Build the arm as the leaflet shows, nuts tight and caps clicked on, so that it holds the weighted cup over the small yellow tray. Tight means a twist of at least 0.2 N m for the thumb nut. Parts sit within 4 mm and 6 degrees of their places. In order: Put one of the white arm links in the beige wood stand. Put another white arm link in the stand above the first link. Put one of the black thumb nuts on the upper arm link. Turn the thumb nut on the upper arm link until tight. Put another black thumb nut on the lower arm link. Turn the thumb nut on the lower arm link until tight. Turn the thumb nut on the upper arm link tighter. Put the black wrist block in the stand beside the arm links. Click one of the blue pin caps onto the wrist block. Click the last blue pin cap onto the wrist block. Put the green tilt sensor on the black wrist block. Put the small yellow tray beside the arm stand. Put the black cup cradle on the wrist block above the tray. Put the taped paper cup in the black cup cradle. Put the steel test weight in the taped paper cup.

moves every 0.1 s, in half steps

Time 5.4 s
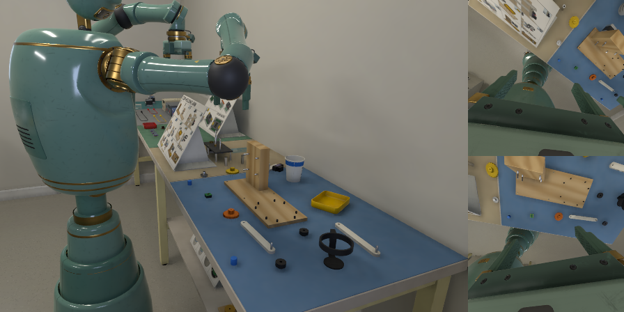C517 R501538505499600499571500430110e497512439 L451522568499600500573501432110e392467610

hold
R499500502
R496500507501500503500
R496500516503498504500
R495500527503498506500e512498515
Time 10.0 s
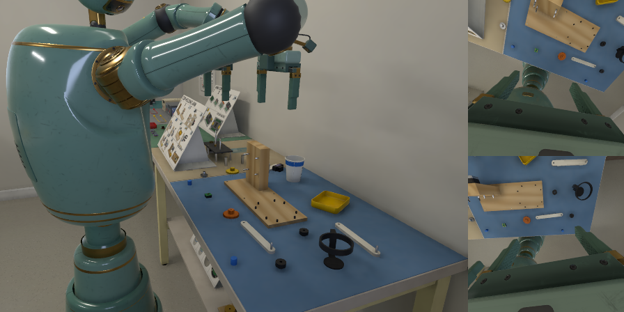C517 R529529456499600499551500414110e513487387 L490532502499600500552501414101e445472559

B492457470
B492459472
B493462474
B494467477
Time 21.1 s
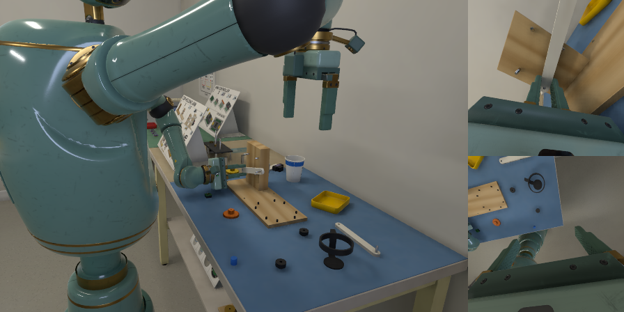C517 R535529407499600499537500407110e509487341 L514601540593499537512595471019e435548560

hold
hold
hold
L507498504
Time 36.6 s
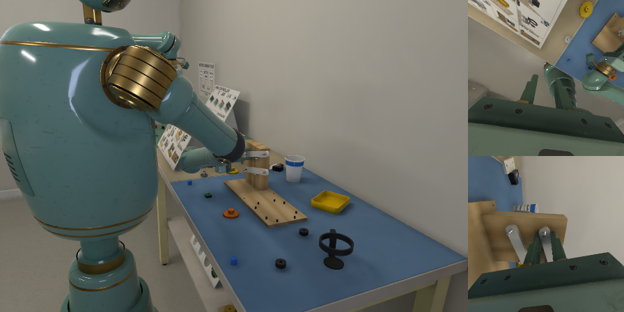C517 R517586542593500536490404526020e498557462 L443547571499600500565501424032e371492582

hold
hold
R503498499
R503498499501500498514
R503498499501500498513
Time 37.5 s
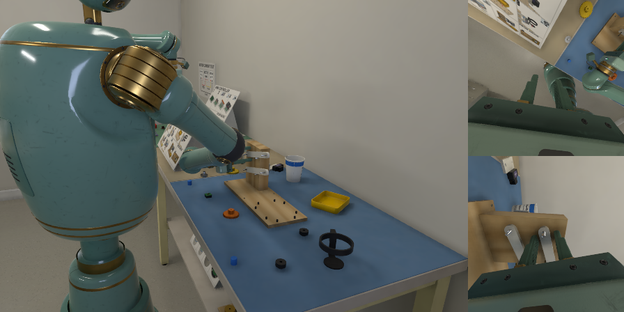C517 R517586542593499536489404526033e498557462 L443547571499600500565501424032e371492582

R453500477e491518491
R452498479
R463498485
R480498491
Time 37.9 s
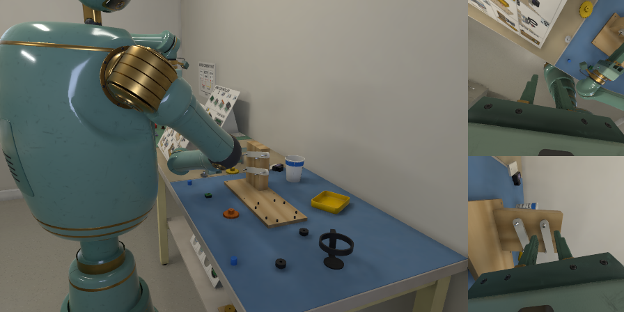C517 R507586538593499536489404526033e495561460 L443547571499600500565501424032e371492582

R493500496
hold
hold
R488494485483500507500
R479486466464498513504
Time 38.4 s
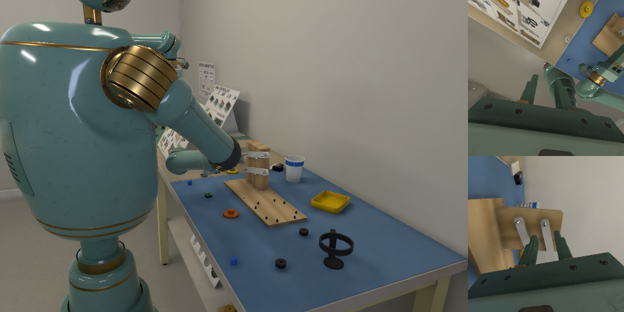C517 R506585537593503536491405530033e496562459 L443547571499600500565501424032e371493582

R501470442447494519500
R530452423436490523500e578484435
R549442415432486525500e584472427
R558444411433482523500e577466423
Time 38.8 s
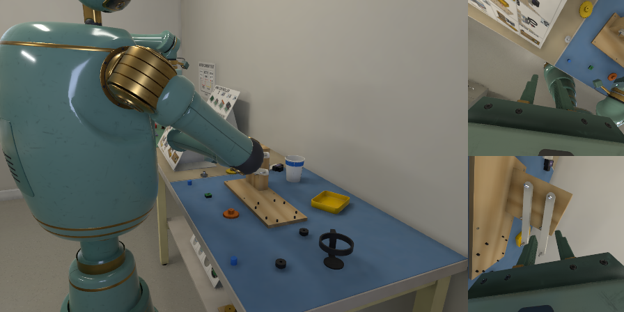C517 R511577522587535535501427569037e511559446 L443547570499600500565501424032e371493582

R563454407435476524500e575454413
R567468400437472525505
R569484396440468527500
R570496394444466529505
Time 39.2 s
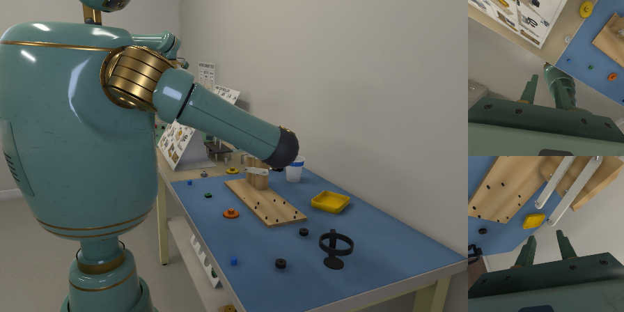C517 R525570501570565528493466594042e527546424 L443547571500600500565500424032e371492582

R567510395447462531500
R565526394451456533500
R561540399454452535500
R558550404458450537500
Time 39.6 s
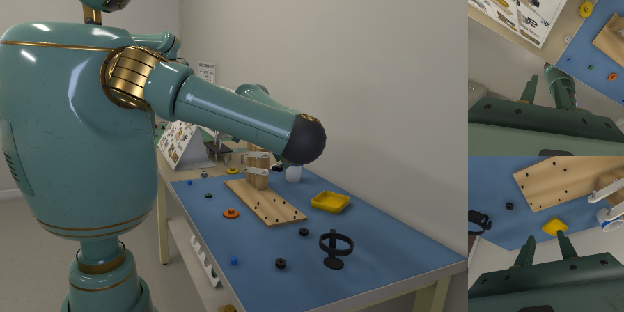C517 R539575478544588518466498594044e530535397 L443547570500600500565501424032e371493582

R552562410462448537500
R545572420469448538505
R534574436475452534500
R522572455482458529500
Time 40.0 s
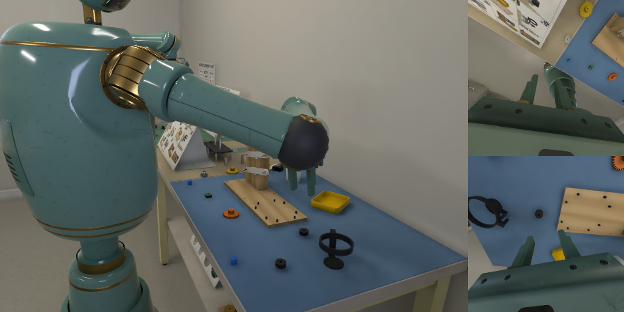C517 R549590460513599506433504574049e528534387 L443547570500600500565501424032e371492582

R511558474489470521497
R503538490493484512500
R498520495497492505500
R497508496
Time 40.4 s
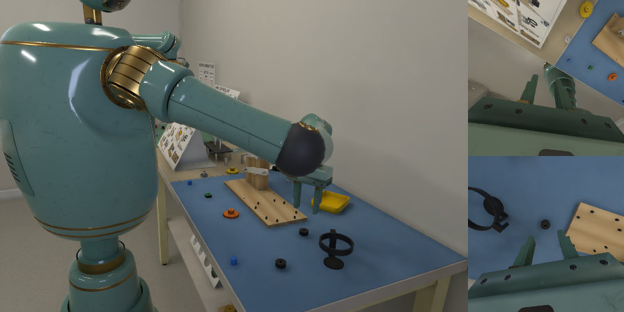C517 R550600457500600501422500563046e527538388 L443547571499600500565501424032e371492582

hold
hold
hold
R498526499
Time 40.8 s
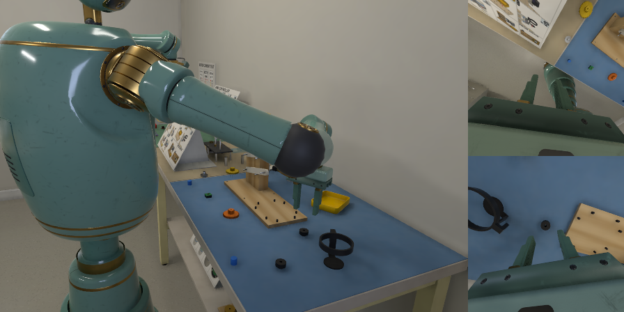C517 R550601457501600501422500562046e527538388 L443547571499600500565501424032e371492582

R497552496
R497564496
R499562497
R498550499
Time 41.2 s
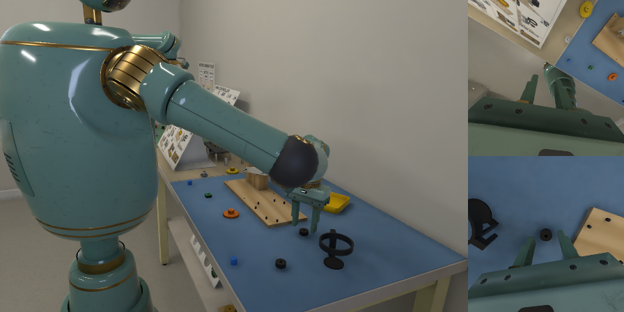C517 R550614456500600501422500562046e525543390 L443547570499600500565501424032e371492582

R498534499
R501518498
hold
R499500497
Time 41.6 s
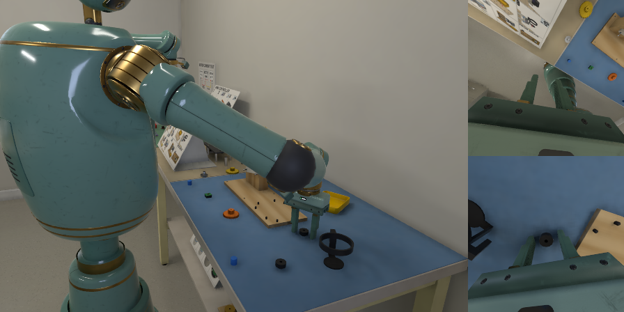C517 R550618456501600501422500562046e525546391 L443547570499600500565501424032e371492582

R498500499500500500474
hold
R500498500
hold
hold
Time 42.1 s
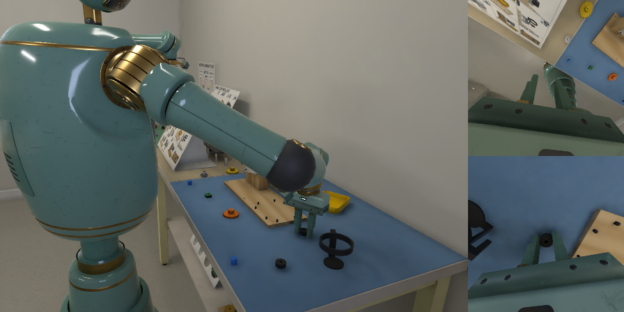C517 R550618456500600501422500562025e525546391 L443547570499600500565501424032e371492582

hold
R499480497500500500490
R499458497
R500446500
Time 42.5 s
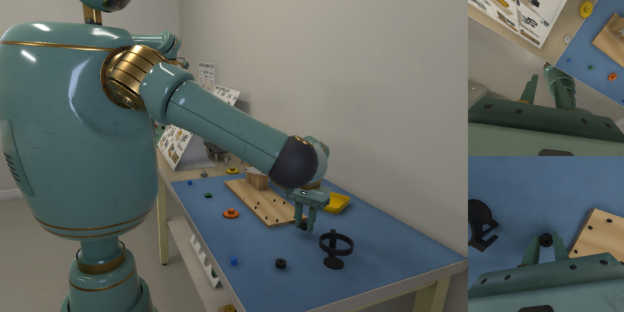C517 R550612455501600501422500562025e525544389 L443547570499600500565501424032e371492582

R500442500
R498454499
R498470499
R500484500
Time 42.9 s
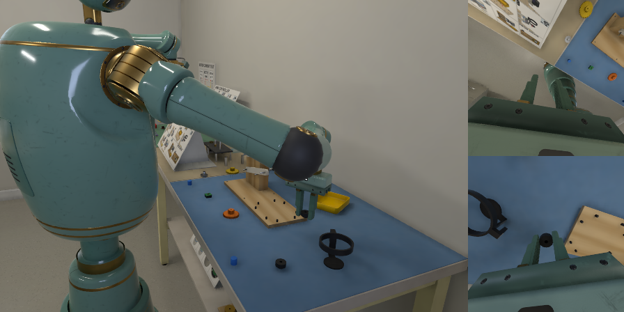C517 R550603456501600501422500562025e526539388 L443547570499600500565501424032e371492582

hold
hold
hold
R491480509504490488500
R478460520507478474500
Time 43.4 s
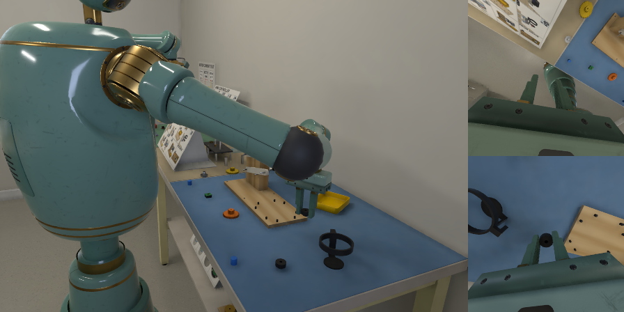C517 R549602456504600502420502560025e526539387 L443547570499600500565501424032e371492582

R451460537510466460500
R424472555511458449500
R412484569506456446500e492548532
R410492579503460447500
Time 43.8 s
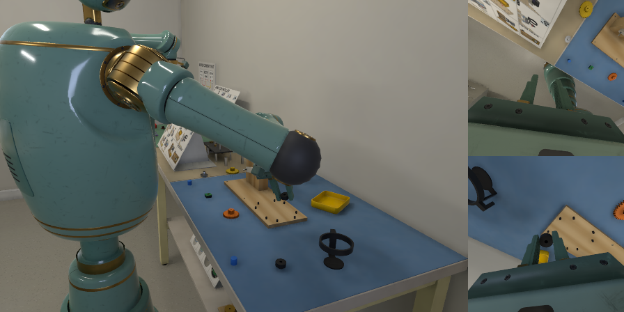C517 R535596467536592514411529536025e525543388 L443547570499600500565501424032e371492582

R415492588500464448500
R419488593498468449500
R423486597496470448500
R426486601493472449500
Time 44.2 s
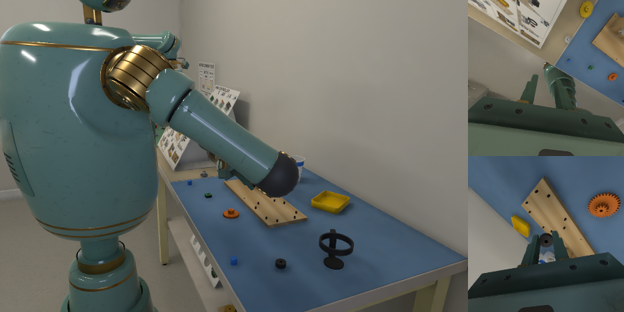C517 R517594487563573526423562513025e520558412 L443547570499600500565501424032e371492582

R431488604491474448500
R438486608488476446500
R446486610485478442500
R453486613483482441500
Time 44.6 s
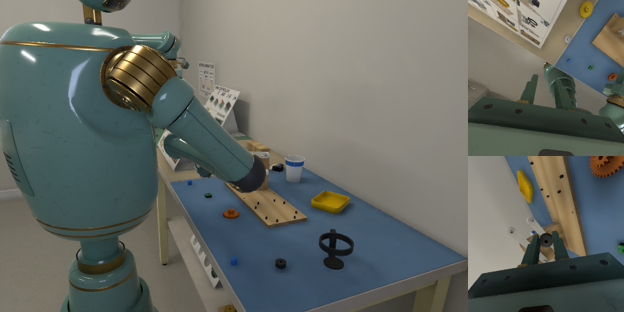C517 R504591510583545533454589495025e507566439 L443547570499600500565501424032e371492582

R467488618481484438500
R486488617479486437500
R517488595482490445500
R547490566486494459500
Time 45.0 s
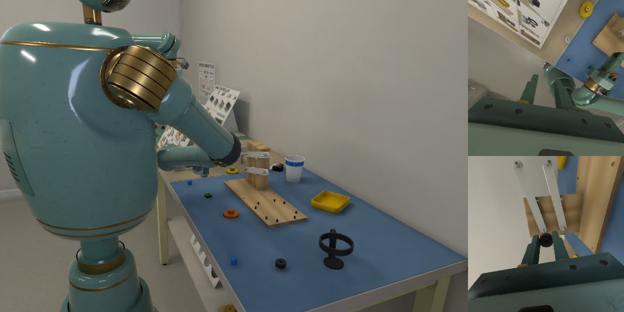C517 R500589534592508538500598480025e494558464 L443547571499600500565501424032e371492582

R551494536491498479500
R542498515496500495500
R527502505
hold
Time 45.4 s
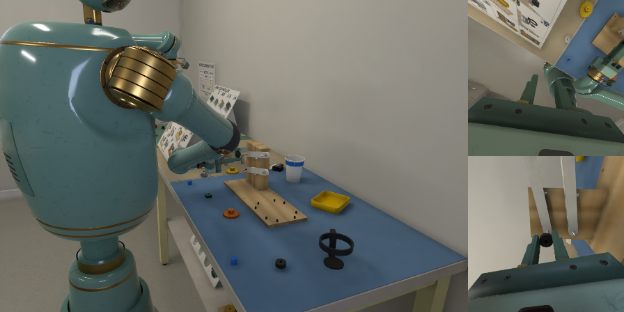C517 R509588540592500539510597476025e495552468 L443547570499600500565501424032e371492582

R504502500
R503502499
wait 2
R501500498
hold
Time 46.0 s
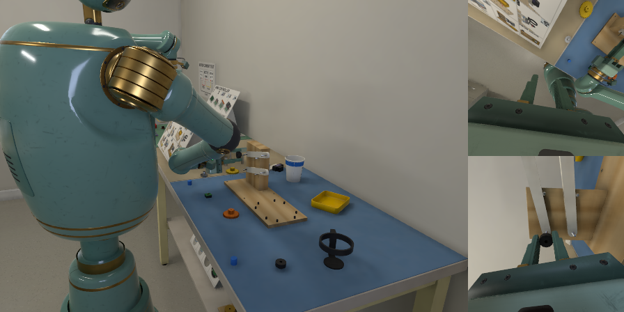C517 R509588540592501538509597476025e495552468 L443547571499600500565501424032e371492582

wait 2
R504500500
R510502503
R513502505
R513500505
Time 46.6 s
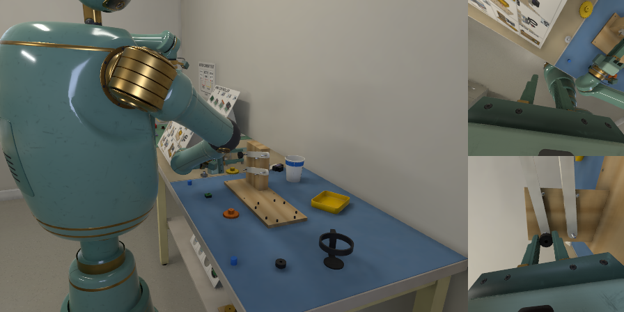C517 R511589540592500538510597476025e495551469 L443547571499600500565501424032e371492582

R512500504
R512500504
hold
R504500502
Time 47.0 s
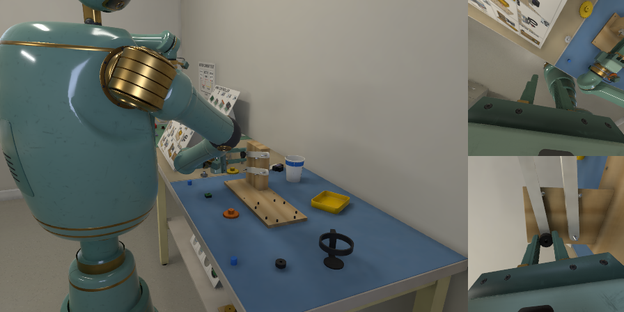C517 R513589541592500538510597476025e495550469 L443547570499600500565501424032e371492582

hold
R500500500
R500500500
R506500501
R512500504
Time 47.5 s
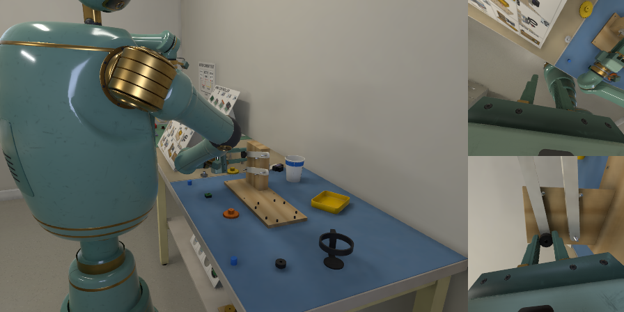C517 R514589542592500538510597476025e495550469 L443547570500600500565501424032e371492582

R512500504
hold
hold
R508502502541500517500e502504496
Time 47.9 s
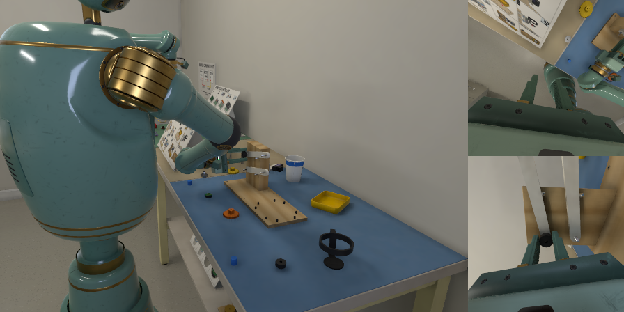C517 R514589542592500538508598480025e495550470 L442547570500600500565501424032e371492582

R508502502582500534500e501516489
R508502502597500540500e500524482
R508500502598500541500e499526481
R506500501598500541500e498524483
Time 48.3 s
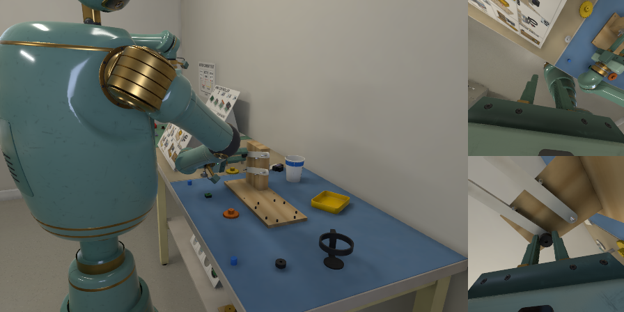C517 R514589543592500539480585549025e495555466 L442547570500600500565501424032e371492582

R506500501598500541500
R506498501598500541500
R506498501598500541500
R506498501598502541500
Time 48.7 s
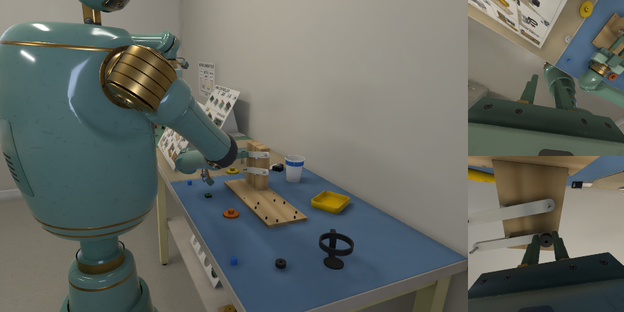C517 R513589544592499538463521590025e493561462 L442547570500600500565501424032e371492582

R507498499598502541500e493520487
R507498499598500541500
R507496499599502539500
R505498498599502539500
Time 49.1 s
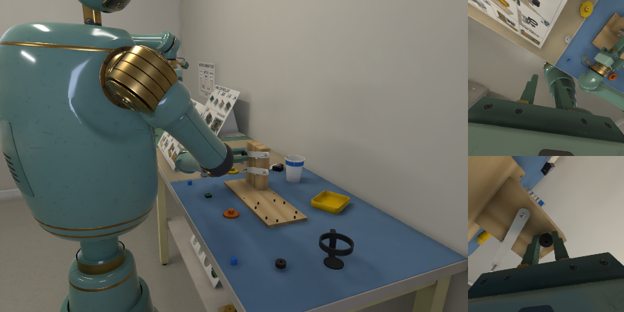C517 R513588545593499537469444577025e490566459 L442547571500600500565501424032e371493582

R506498497598502541500e487516486
R506498497598502541500
R506498497598502541500
R506498497598502541500
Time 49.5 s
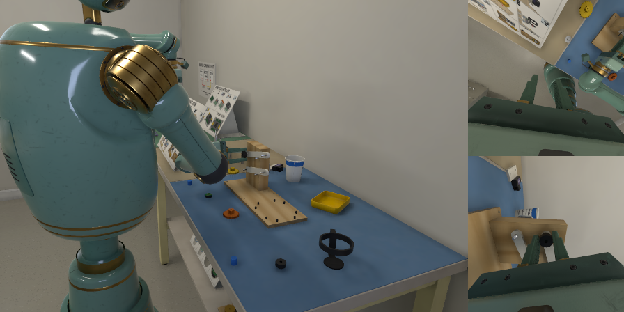C517 R513587544593500537493402516025e487570456 L442547571500600500565501424032e371492582

R506500497598502541500e485516490
R506500497598502541500
R506500497597502543500
R506502497596502542500
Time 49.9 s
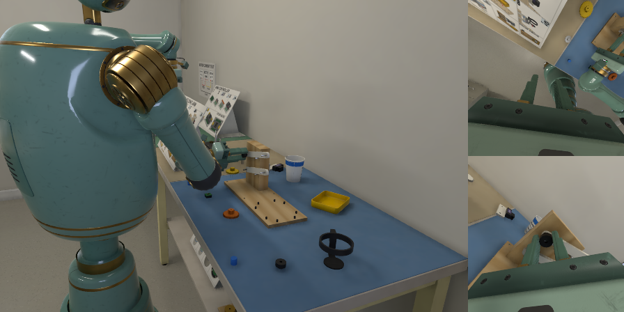C517 R514586543593500537522419446025e482573454 L442547570500600500565501424032e371493582

R506502497597502543500e484512492
R506502497597500543500
R506502497597500543500
R505504498597500543500
